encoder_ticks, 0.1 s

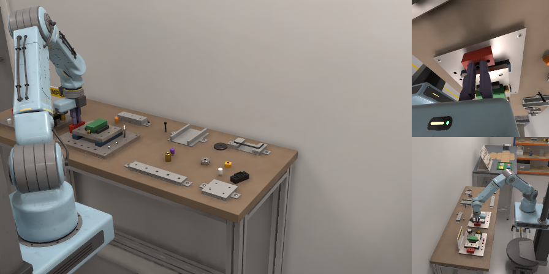R joints -45 45 -15 90 0 55 106, 520 331 58, 0 0 -100, 99 -12 0, 8. Torso joints 530. Base. Camera -611 -850 743, 78 45 -43, 50 -87 0
1532,2556,1873,3077,2053,2673,3257,8,530,0,0,2048

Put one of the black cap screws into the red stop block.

1489,2566,1802,3082,2119,2679,3444,0,530,0,0,2048
